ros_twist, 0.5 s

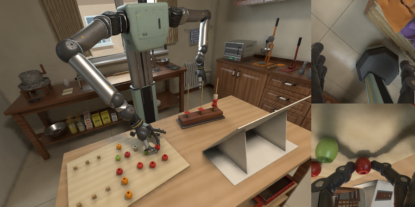R 550 -298 874, 43 33 -84, -60 80 0, 24, tips 0 -22 145, 23 96 135, 0 20 146, -23 96 135. L 207 440 885, 17 2 -99, 49 -87 7, 126, tips 0 76 145, 23 -74 147, 0 -74 147, -23 -74 147. Base. Camera 1011 -546 1431, -75 44 -50, 55 83 -9

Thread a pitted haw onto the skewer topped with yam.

right_twist: {linear: {x: 0.021, y: 0.110, z: 0.153}, angular: {x: 0.00, y: 0.00, z: -0.02}}
right_gripper: {position: 0.009}
right_thumb: {thumb_x: 0.000, thumb_y: 0.000, thumb_z: 0.000}
right_index: {index_x: 0.000, index_y: -0.004, index_z: 0.003}
right_middle: {middle_x: 0.000, middle_y: 0.000, middle_z: 0.000}
right_ring: {ring_x: 0.000, ring_y: -0.011, ring_z: 0.007}
left_twist: {linear: {x: 0.000, y: 0.000, z: 0.000}, angular: {x: 0.00, y: 0.00, z: 0.00}}
left_gripper: {position: 0.126}
left_thumb: {thumb_x: 0.000, thumb_y: 0.000, thumb_z: 0.000}
left_index: {index_x: 0.000, index_y: 0.000, index_z: 0.000}
left_middle: {middle_x: 0.000, middle_y: 0.000, middle_z: 0.000}
left_ring: {ring_x: 0.000, ring_y: 0.000, ring_z: 0.000}
cmd_vel: {linear: {x: 0.000, y: 0.000}, angular: {z: 0.000}}
